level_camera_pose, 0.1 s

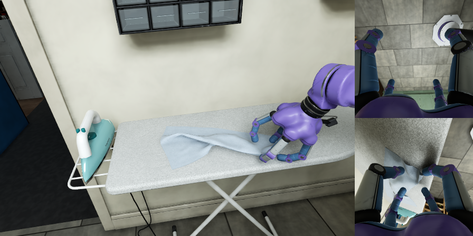R 262 444 510, -32 90 29, -60 4 -80, 75, tips 0 -47 179, 44 0 178, 0 47 179, -47 0 179. L -191 277 -96, 0 100 0, 65 0 76, 195, tips 0 110 179, 110 0 179, 0 -110 179, -110 0 179. Camera 1357, -4 52 85, 100 7 0
R565611378468590529440504420075t500500500i500500500m500500500r500500500 L452569226500600500565500576195t500500500i500500500m500500500r500500500

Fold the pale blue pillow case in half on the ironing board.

Rt500501500i513500504
